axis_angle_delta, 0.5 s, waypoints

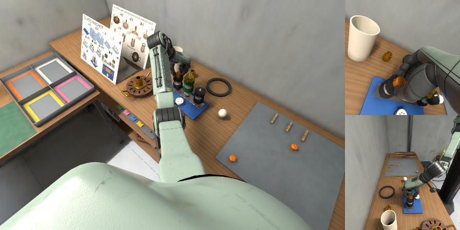R 629 493 155, 0 0 -100, 95 -30 0, 28, tips 19 32 149, 31 79 150, 8 78 150, -13 50 71. Base. Camera 83 49 767, 42 38 -82, 67 -74 0

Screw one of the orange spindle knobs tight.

position: 0.0 -0.1 0.0; rotation: 0.00 0.01 1.00 42.9; gripper: 3.7; thumb: 0.0 -0.3 -0.1; index: 0.0 0.5 0.0; middle: 0.0 0.5 0.0; ring: 0.0 -0.1 0.6
base: 0.0 0.0 0.0
